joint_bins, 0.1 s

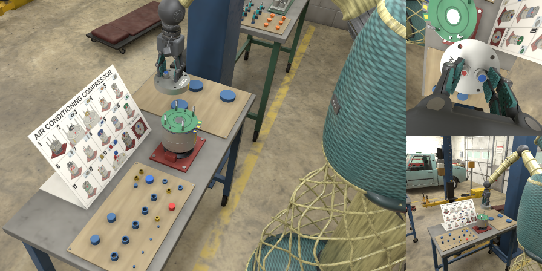R joints 138 32 13 113 123 40 -32, 676 -322 253, 2 0 -100, 94 -35 2, 52. Torso joints 829. Camera 567 762 991, -2 -72 -69, -100 -4 7

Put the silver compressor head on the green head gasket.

128 122 130 134 127 123 137 97 129
